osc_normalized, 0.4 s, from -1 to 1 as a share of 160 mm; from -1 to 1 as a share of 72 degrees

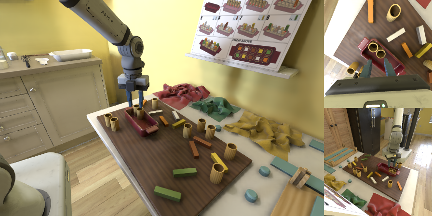R 463 212 103, 0 0 -100, 79 -62 0, 35. Camera 285 -316 404, 43 75 -51, 87 -49 1

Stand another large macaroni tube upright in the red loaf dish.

[-0.463, -0.067, 0.037, 0.001, -0.003, 0.097, 0.37]
